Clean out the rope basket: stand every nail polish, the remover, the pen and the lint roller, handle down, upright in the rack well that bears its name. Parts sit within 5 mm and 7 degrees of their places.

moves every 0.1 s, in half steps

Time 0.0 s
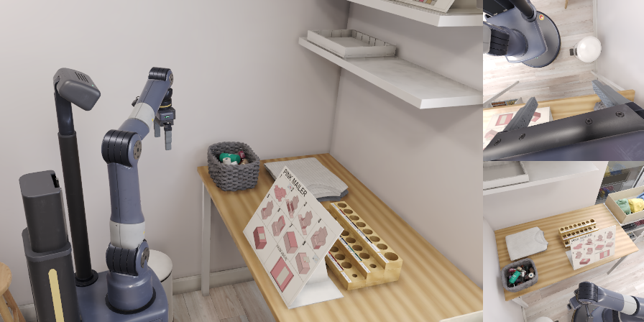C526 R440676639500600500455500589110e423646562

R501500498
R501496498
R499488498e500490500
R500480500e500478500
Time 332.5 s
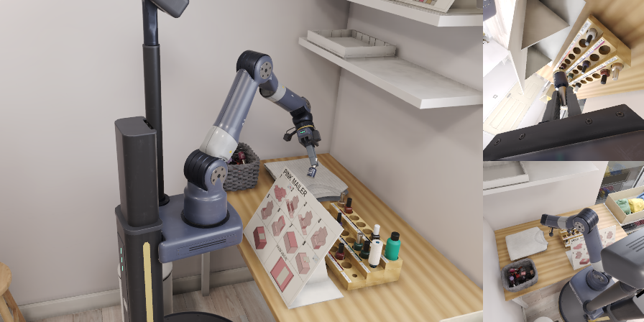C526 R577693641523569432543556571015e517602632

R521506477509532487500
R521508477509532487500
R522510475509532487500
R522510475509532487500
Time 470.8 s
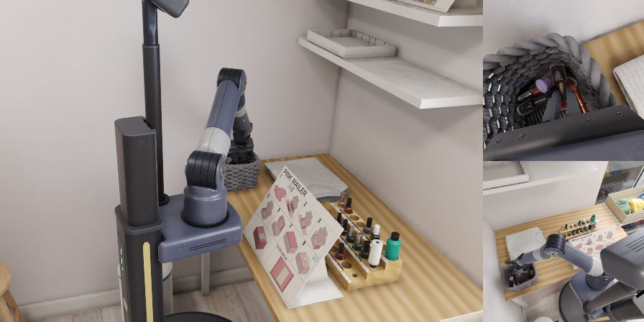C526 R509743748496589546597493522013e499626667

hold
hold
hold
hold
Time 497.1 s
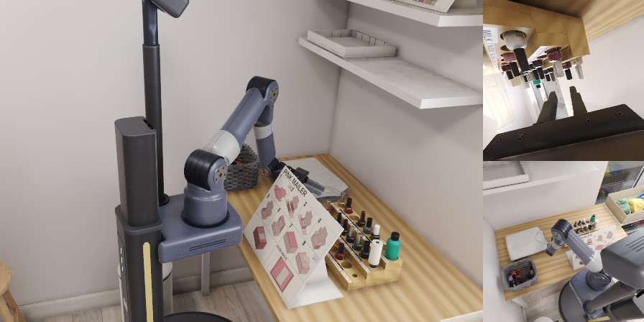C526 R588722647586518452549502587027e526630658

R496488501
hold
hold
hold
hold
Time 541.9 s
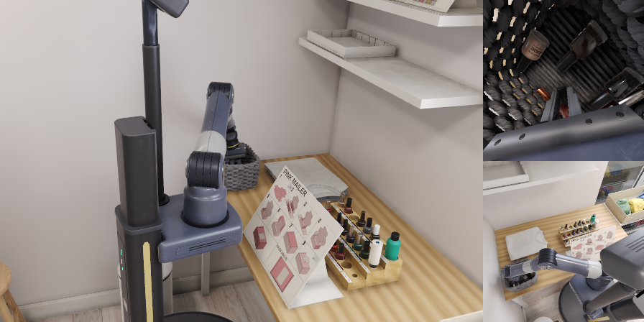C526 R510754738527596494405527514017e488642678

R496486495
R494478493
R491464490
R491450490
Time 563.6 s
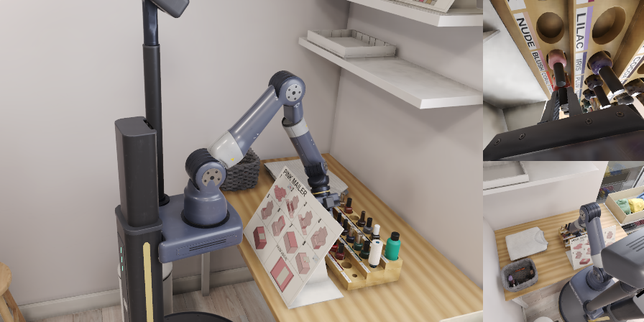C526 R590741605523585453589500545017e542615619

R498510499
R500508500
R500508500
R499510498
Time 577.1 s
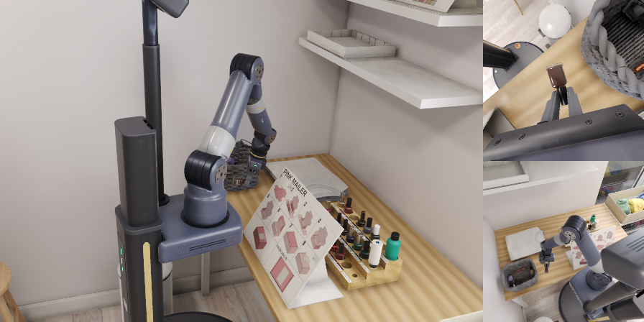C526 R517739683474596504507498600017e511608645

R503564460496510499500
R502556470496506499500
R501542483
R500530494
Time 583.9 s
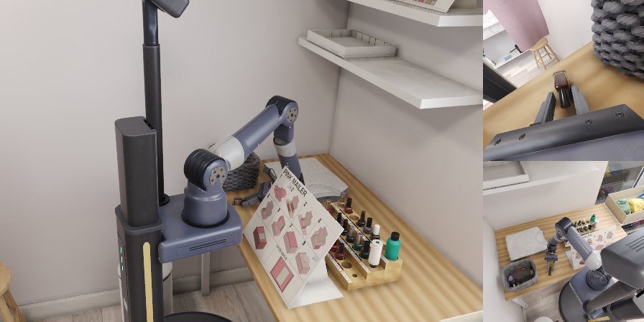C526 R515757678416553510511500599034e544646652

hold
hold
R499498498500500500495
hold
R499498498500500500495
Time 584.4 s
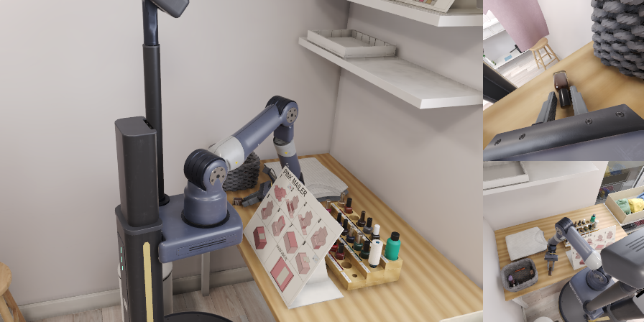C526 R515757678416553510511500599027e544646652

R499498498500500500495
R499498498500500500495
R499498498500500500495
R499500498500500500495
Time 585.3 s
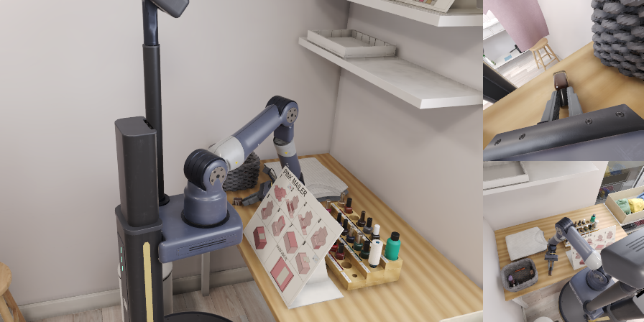C526 R515757678416553510511500599017e544646652

hold
R499498498
R499494498
R499484498500500500504
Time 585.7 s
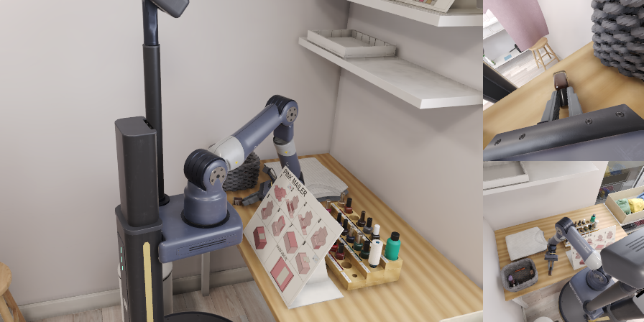C526 R515756678416553510511500599017e543645652

R499474498
R499458498
R501442498
R513430494497500497500
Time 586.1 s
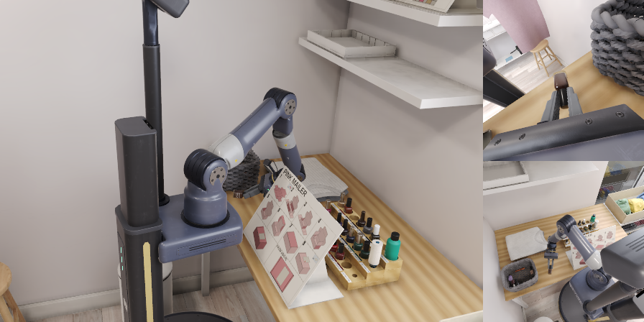C526 R516746678416554510511500599017e541638650

R524422489491500492500
R541420482487500485500
R553418474484500480500
R558418469481502476500
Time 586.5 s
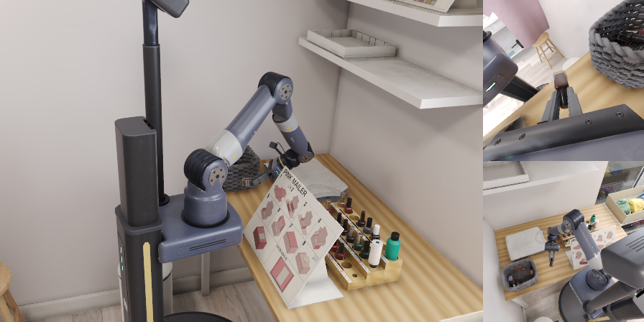C526 R526728674424565504513509599017e536622642

R555418466481504476500
R554420462480506474500
R553422460480508473500
R549428459480510473500
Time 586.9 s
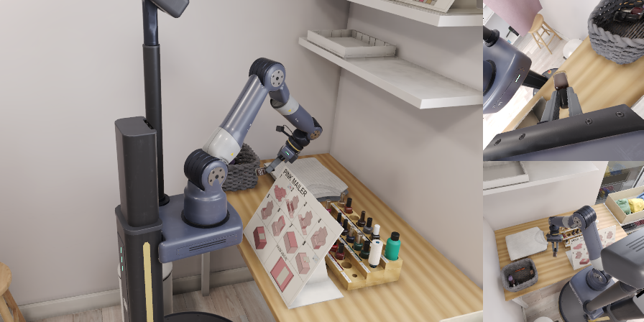C526 R538711666439579497521520596017e527608631

R547434460480510474500
R546442458480512474500
R550450457480516474500
R551458459480516474500
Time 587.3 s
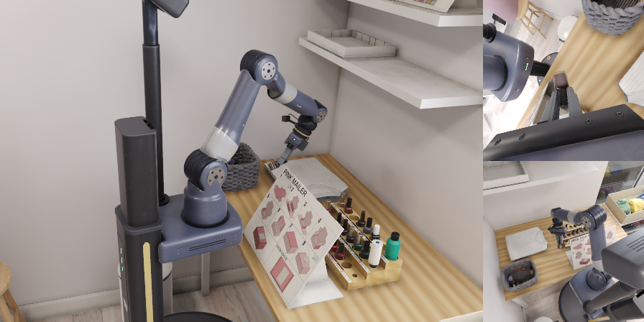C526 R549699657454588490536528589017e520600622

R554464462480518474500
R554472462482518474500
R556478461482520474500
R559484465480520473500
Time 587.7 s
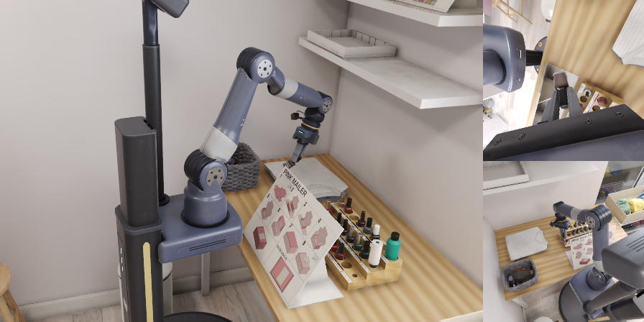C526 R561693649471594483555531578017e517597618

R563490465480520473500
R565500467482522474500
R570508468482522474500
R574516468483520476500
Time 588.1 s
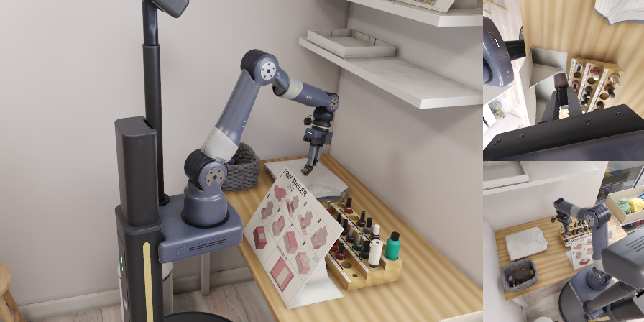C526 R576694642486595473572529563017e520598618

R575522470485520475500
R578530467484520473500
R584534466484518471500
R584536466484518471500
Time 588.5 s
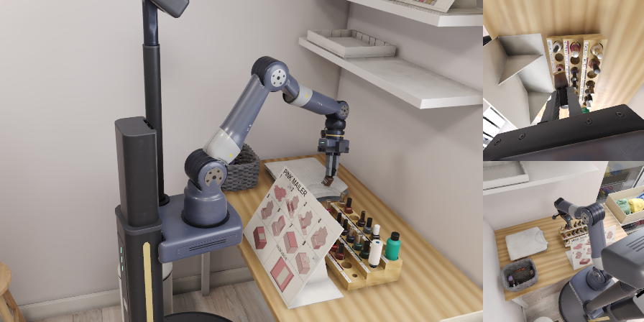C526 R594701635499593462586520548017e529604621

R582536466484518471500
R581538469485516471500
R575538470488514472500
R561540472491512477500
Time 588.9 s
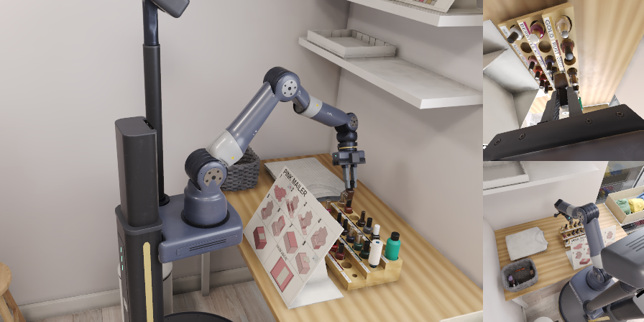C526 R611709628512587452594506535017e538613623

R544542479495508483500
R525544487497504488500
R511542495498502494500
R503538497
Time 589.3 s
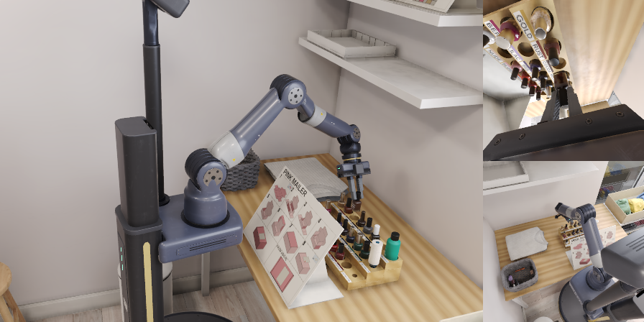C526 R617719626516585450595500531017e544619625

R499534498
R498522499
R498512499
R498506501
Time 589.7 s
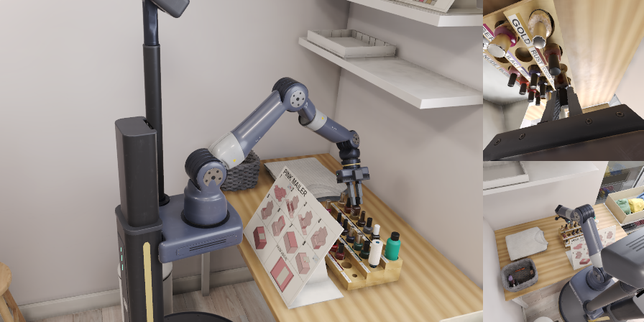C526 R617723626516585450595500532017e546622626

hold
R499498498
hold
hold
hold
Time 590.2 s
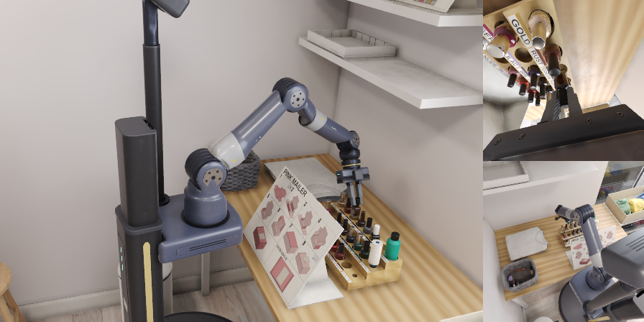C526 R617723626516585450595500532017e546622626

R498500499499500498500
R498502501
R498504501
R499506498
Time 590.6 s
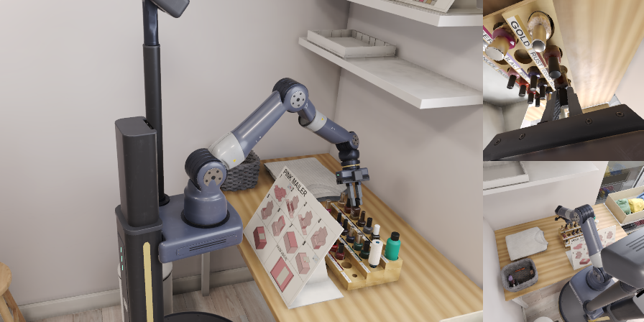C526 R617724626517585450595499532017e546622626

R499508498
R499510498
R498510499
R498508499
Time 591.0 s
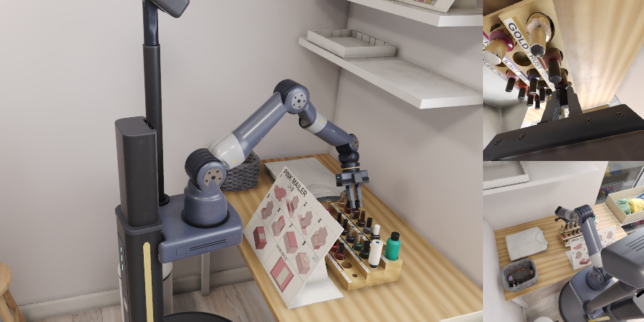C526 R617727626517585450595500531017e547624626

R498508501
R500508500
R499508498
R499508498
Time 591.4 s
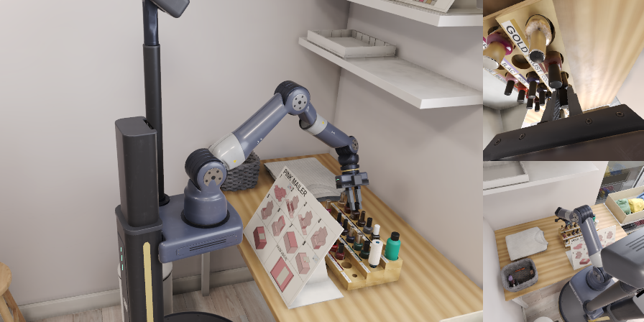C526 R617729626517585450595499532017e548625627

R498510499
R498510499
R498508499
R498508499
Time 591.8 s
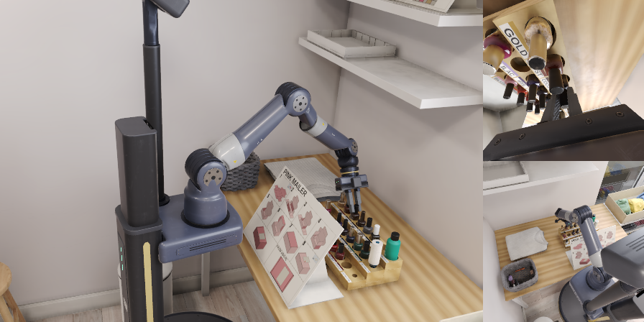C526 R617731626517585450595500532017e549626627

R499508498
R499506498
R499498498
hold
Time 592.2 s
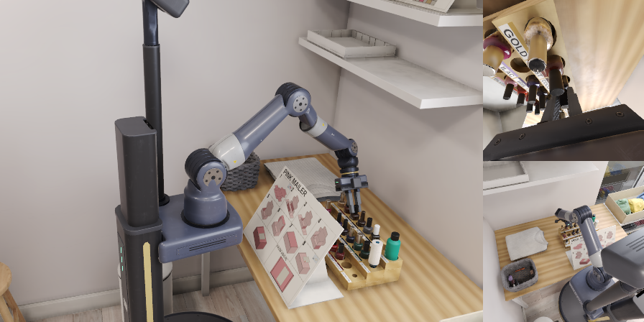C526 R617732626517585450595500532017e549627627

hold
R498498499
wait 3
R499498498500500500515
R499498498500500500511
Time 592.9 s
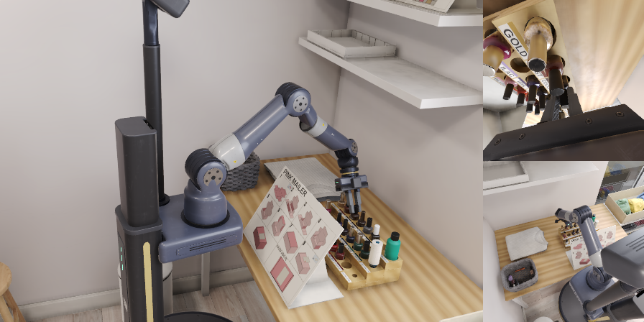C526 R617732626517585450595500532022e549626627

hold
hold
R498498501
R498494501
R496486501
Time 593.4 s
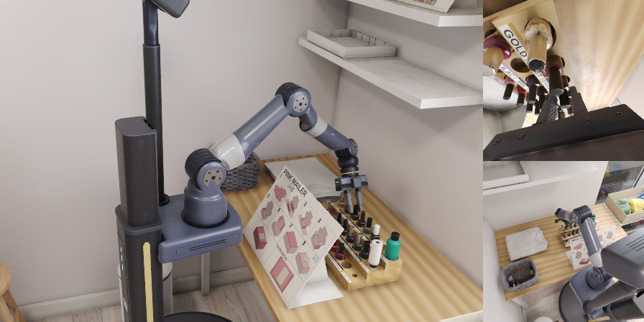C526 R617732626517585450595500532028e549626627

R495476504
R496466507
R498458507
R498450507
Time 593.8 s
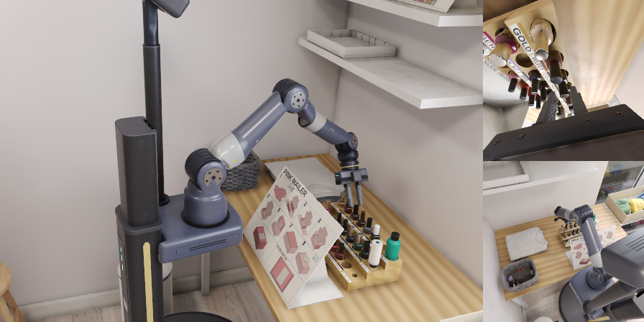C526 R616724628517585450595499532028e546623627

R495446505
R497452505
R499466502
R498482501
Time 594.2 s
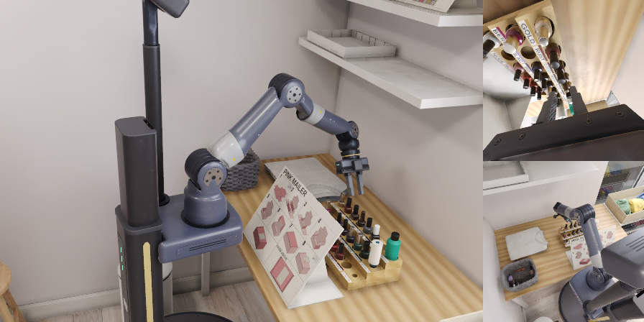C526 R616715629517585450595499532028e543618626

R498494499
hold
hold
R494498508502498501500
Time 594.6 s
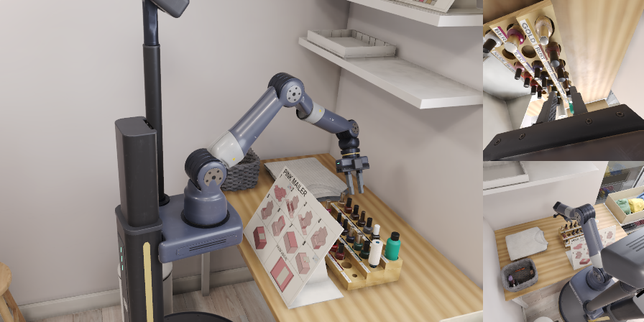C526 R616714629517585450595500532028e543618626

R489500520505494505504
R480502539509490508500
R472504556513484511500
R463502573518480513500
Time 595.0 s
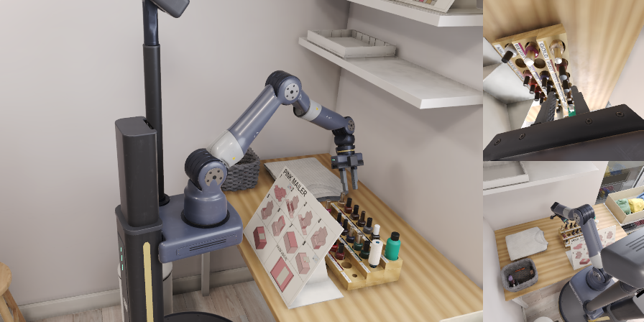C526 R611715640516590459591503541032e541617628

R455500583519478515500
R452500587521476515500
R448500588523474514500
R446496586523474514500
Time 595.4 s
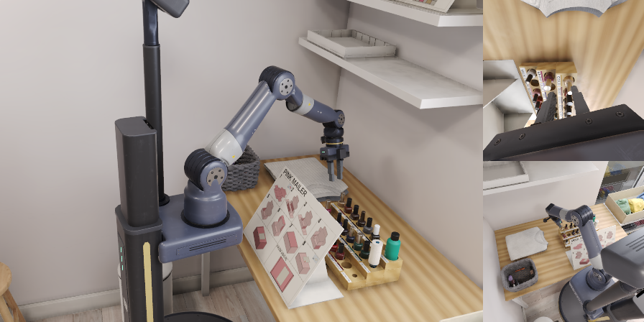C526 R600715659511596475581505558032e535614631

R445494584520474513504
R444492582522474512500
R442490581522474512500
R438488582522474512500
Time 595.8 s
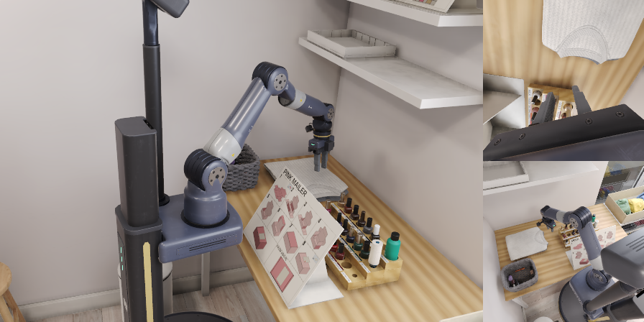C526 R588714678506600493568502574036e530612635

R434488583524474512500
R431488580524474512500
R431490578524474510500
R428492577524474510500
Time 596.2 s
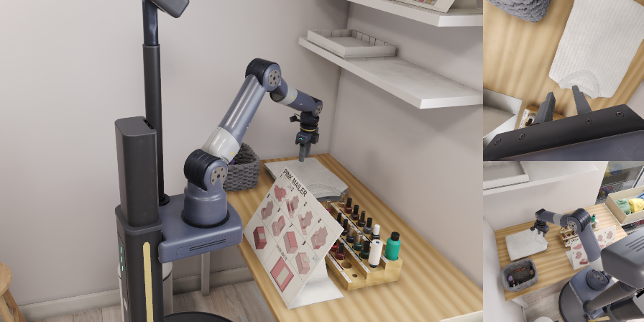C526 R573712696497599510552493585036e524610637

R426494577524474510500
R426496575524476510500
R425498573524476510500
R424500568524478510500
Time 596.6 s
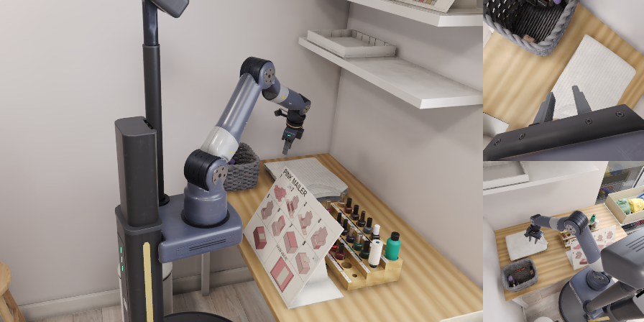C526 R556711713487596525536481591036e520610641

R425502565523478508500
R422504564523478508500
R421506560521480509500
R422510555521482507500
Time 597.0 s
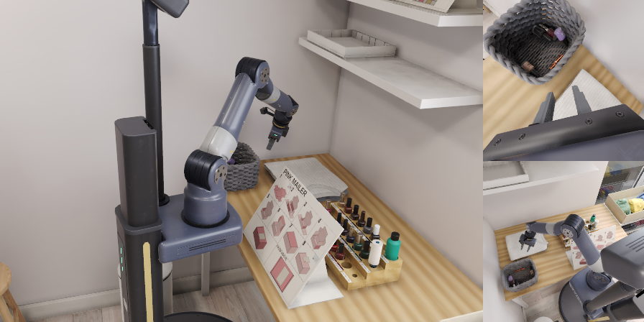C526 R539713727477590538523468592036e516611646

R422514554521484507500
R419516552521484507500
R417520551523484506500
R414522547522486504500
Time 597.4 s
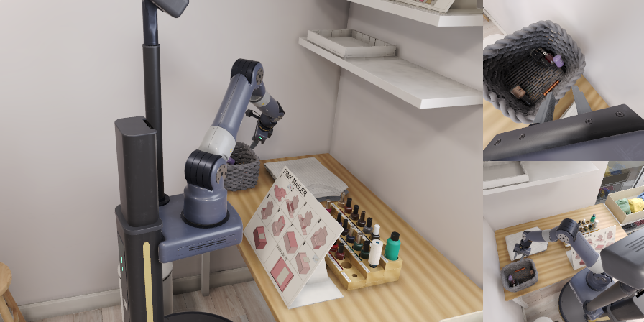C526 R521717739468582548514454588036e512614652

R415520545521488502500
R422524539520488503500
R432530532515490502500
R448536523511494501500
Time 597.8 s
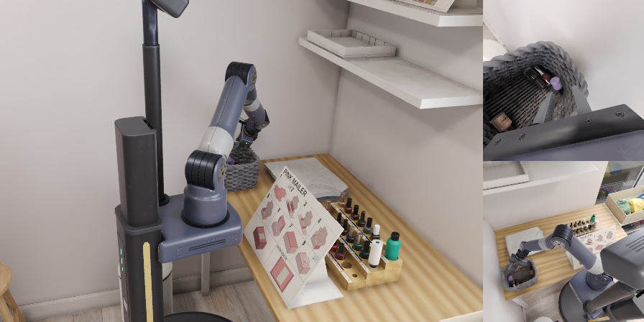C526 R505723748463575555507444582036e506618659

R463540515508498500500
R479546506506498500500
R490548501
R498544499
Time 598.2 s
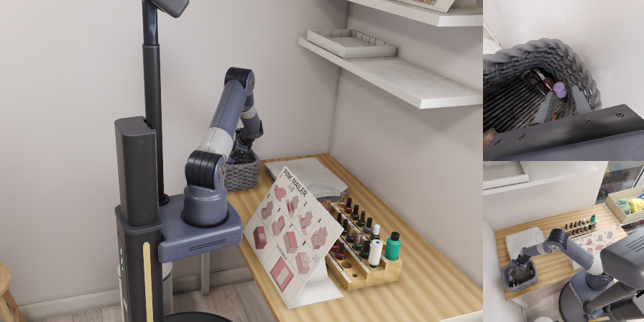C526 R501734749462573557507441581036e505625664

R498538499
R499526498
R499514498
R501506498
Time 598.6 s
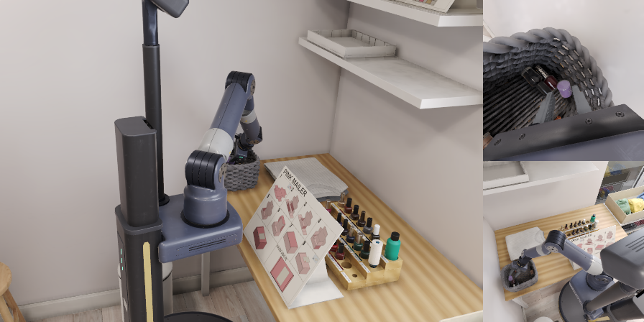C526 R501739749462573557507441580036e506629667

hold
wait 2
R498500499
R496502501
R496504501
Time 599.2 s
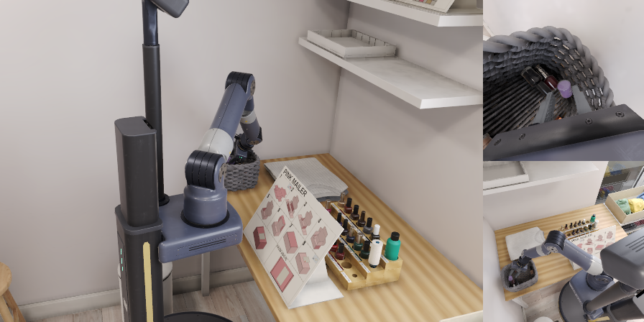C526 R501740750462573557507441580036e506630667

R497504503
R495506504
R495506504
R495506505
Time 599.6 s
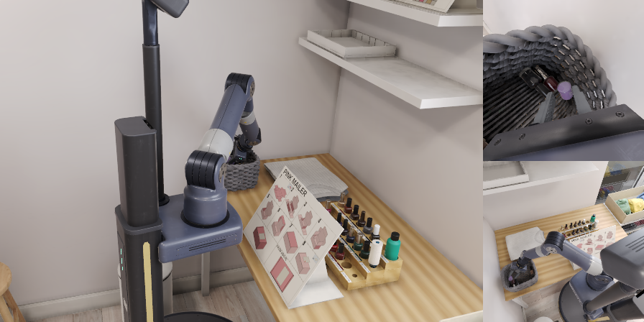C526 R500741751462573557507441580036e506631668

R495506505
R495508504
R495506504
R495506504
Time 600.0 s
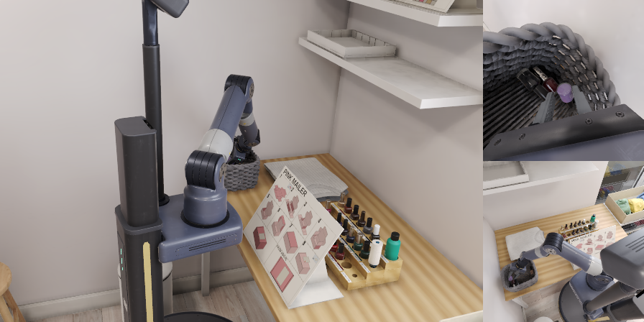C526 R499743752462573557507441580036e505633670

R495506505
R497508505
R497506503
R495506504
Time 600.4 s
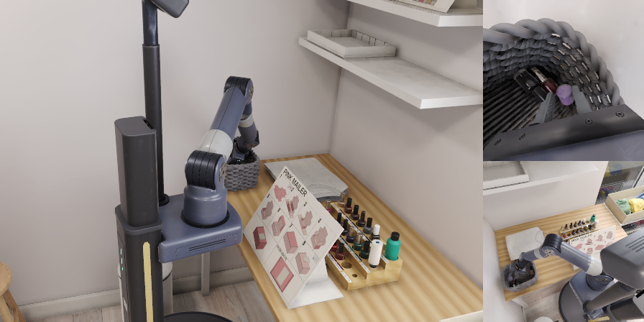C526 R498745754462573557507441580036e505635671

R495506505
R497506503
R496504501
R496502501
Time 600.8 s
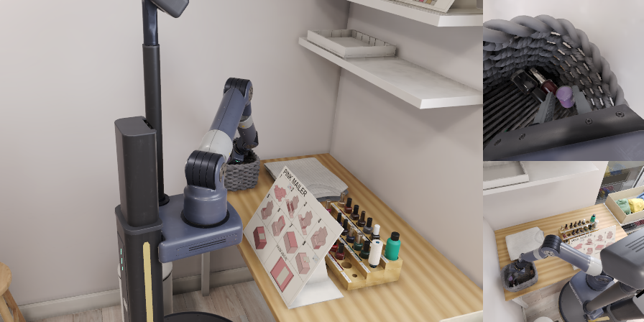C526 R497747755462573557507441580036e505636672

hold
hold
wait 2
R500498500
R501500502
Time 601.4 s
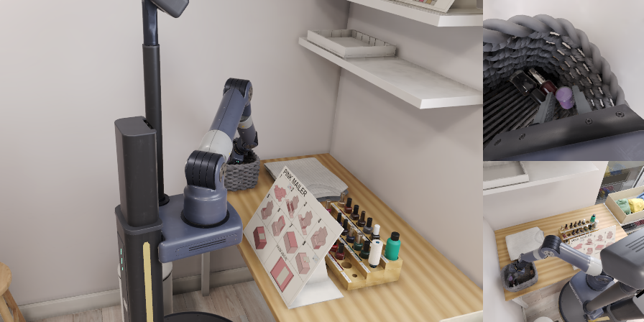C526 R497747755462573557507441580036e504637672

R501502502
R499498498
hold
hold
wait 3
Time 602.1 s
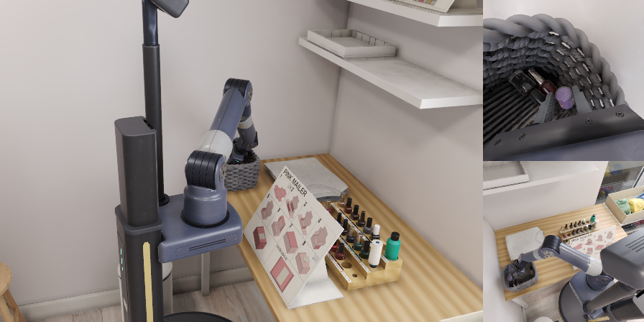C526 R497747756462573557507441580036e504637672

R501498498500500500494
hold
hold
R499500496499500498494
